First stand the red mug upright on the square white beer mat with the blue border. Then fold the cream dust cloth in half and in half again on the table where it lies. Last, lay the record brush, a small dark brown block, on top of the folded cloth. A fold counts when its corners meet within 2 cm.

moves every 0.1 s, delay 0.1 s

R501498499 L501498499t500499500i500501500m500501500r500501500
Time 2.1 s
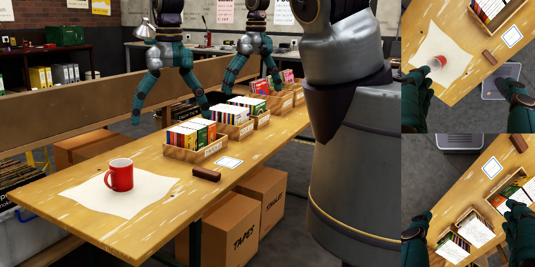C519 R559577621500600499402500480202t500381732i537616735m500616735r463616735e623427554 L477580525501600500598500520202t500620732i537383734m500383734r463383734e505394479

R508498500 L495502498500503500500t500494500i500506500m500506500r500506500
R519497500 L486508497500509500500t500488500i500512500m500512500r500512500
R533497501 L477514496500514500500t500489500i500512500m500512500r500512500
R543497502 L470517494500517500500t500491500i500511500m500511500r500511500
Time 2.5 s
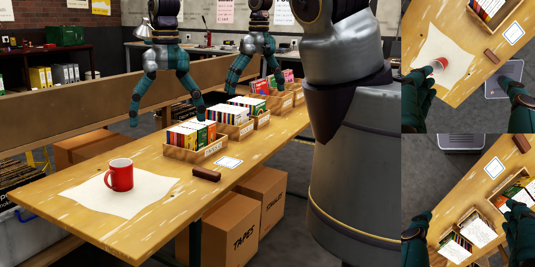C519 R563576621501600500402501480202t500381732i537616735m500616735r463616735e625426554 L473582525501600499599499511189t500610732i537393735m500393735r463393735e503396480

R551496503 L468518494501518501500t500493500i500511500m500511500r500511500
R554496502 L467518494501518501500t500494500i500511500m500511500r500511500
R552496502 L467518494501518501500t500494500i500511500m500511500r500511500
R547497502 L467519494501519501500t500493500i500511500m500511500r500511500
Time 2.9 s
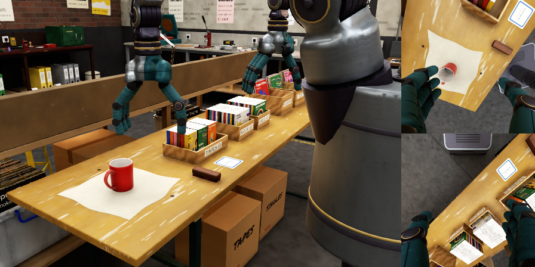C519 R584576623500600500402500480202t500381732i537616735m500616735r463616735e638419553 L459591523501600499599499484166t500602733i537407735m500407735r463407735e493405481

R538497502 L466519494502519501500t500491500i500511500m500511500r500511500
R530497501 L466519494502518502500t500491499i500511500m500511500r500511500
R525497500 L467518494501517502500t500491499i500511500m500511500r500511500
R522497500 L469517495501517502500t500491499i500512500m500512500r500511500
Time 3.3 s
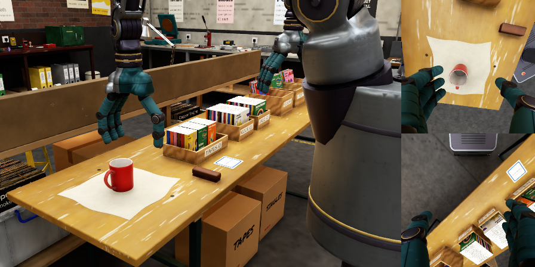C519 R598575624499600500402499480202t500381732i537616735m500616735r463616735e648416553 L444600521501600499590499456142t500592732i537421735m500421735r463421735e481415479

R517498500 L477512496501513502500t500490500i500505500m500505500r500505500
R508498500 L490505497t500489500i500505500m500505500r500505500
Lt500489500
Lt500501500i500501500m500501500r500501500
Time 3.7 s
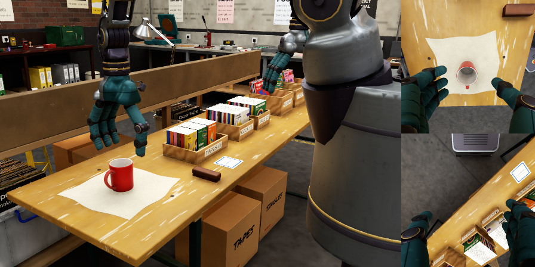C519 R604575624500600500402500480202t500381732i537616735m500616735r463616735e652415553 L436605519501600500582499443123t500580732i537430735m500430735r463429735e475422477

Lt500495500i500504500m500504500r500504500
Lt500498500i500501500m500501500r500501500
L501498499500500500500t500494500
R502497498 L502496499t500495500
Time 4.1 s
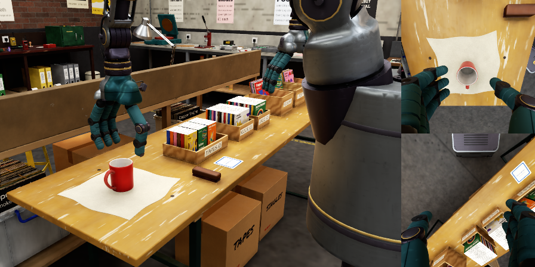C519 R604575624500600499402500480202t500381732i537616735m500616735r463616735e652415553 L436605519500600500583500444116t500576732i537432735m500432735r463432735e475421477

Li500501500m500501500r500501500
Lt500490500i500505500m500505500r500505500
Lt500498500i500499500m500499500r500499500
Lr500498500
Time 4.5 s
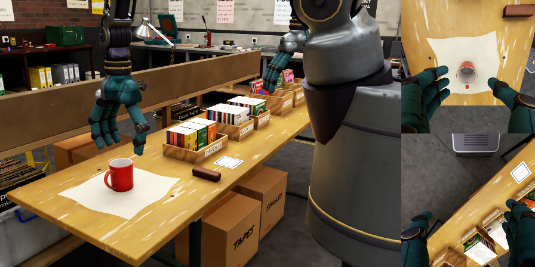C519 R604574623500600499402500480202t500381732i537616735m500616735r463616735e652415553 L437604519500600500583500444107t500569732i537434735m500434735r463434735e476421477

L500499499t500498500i500502500m500502500r500502500
L498508497t500495500i500505500m500505500r500505500
L496519495
L497531495t500495500i500505500m500505500r500505500
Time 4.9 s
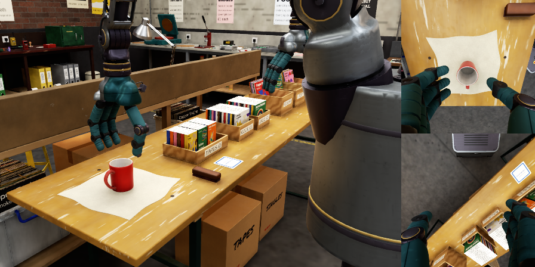C519 R604574623500600499402500480202t500381732i537616735m500616735r463616735e652415553 L436607519500600500583500444103t500567732i537436735m500436735r463436735e475422477

L498536497t500498500i500501500m500501500r500501500
L499533498t500491499i500505499m500505499r500505499
L501526498501500501500t500498500i500501500m500501500r500501500
L501520499t500493500i500504500m500504500r500504500e491521506
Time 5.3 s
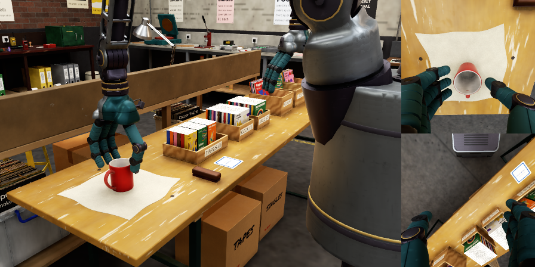C519 R604574624500600499402500480202t500381732i537616735m500616735r463616735e652415553 L434622518501600499583499444093t500561732i537440734m500440734r463440734e469434481

L502518499t500502500i500500501m500500501r500500501
L501511500
Li500499500m500499500r500499500
L501497500
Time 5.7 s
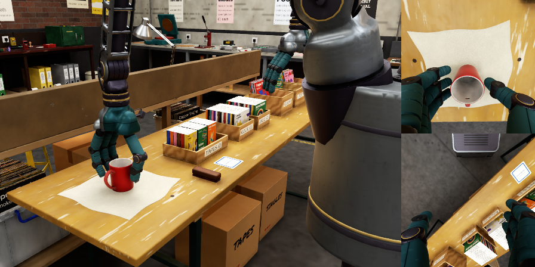C519 R604574624500600499402500480202t500381732i537616735m500616735r463616735e652415553 L434629518501600500583500444092t500561732i537440735m500440735r463440735e466440483

hold
hold
hold
Lt500495500i500505500m500505500r500505500
hold
